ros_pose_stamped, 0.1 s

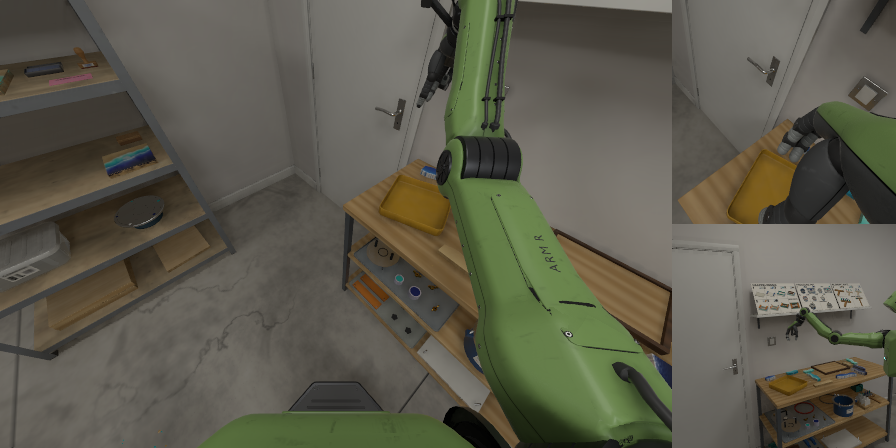R 722 -217 1294, -1 25 -97, 89 -44 -12, 60, tips 15 10 125, 24 84 126, 6 84 125, -10 40 66. Base. Head 0 49. Camera 128 0 1509, 65 0 -76, 0 -100 0
pose: {position: {x: 0.7223, y: -0.2171, z: 1.2936}, orientation: {x: -0.846, y: -0.518, z: -0.062, w: 0.108}}
gripper: {position: 0.0597}
thumb: {thumb_x: 0.0153, thumb_y: 0.0095, thumb_z: 0.1246}
index: {index_x: 0.0236, index_y: 0.0843, index_z: 0.1256}
middle: {middle_x: 0.0061, middle_y: 0.0842, middle_z: 0.1249}
ring: {ring_x: -0.0097, ring_y: 0.0404, ring_z: 0.0656}
base: {forward: 0.0000, left: 0.0000, turn_left: 0.000}
head: {pan: -0.001, tilt: 0.861}

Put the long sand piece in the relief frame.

pose: {position: {x: 0.7236, y: -0.2442, z: 1.2505}, orientation: {x: -0.866, y: -0.484, z: -0.064, w: 0.112}}
gripper: {position: 0.0599}
thumb: {thumb_x: 0.0153, thumb_y: 0.0093, thumb_z: 0.1237}
index: {index_x: 0.0233, index_y: 0.0847, index_z: 0.1252}
middle: {middle_x: 0.0061, middle_y: 0.0844, middle_z: 0.1249}
ring: {ring_x: -0.0097, ring_y: 0.0404, ring_z: 0.0657}
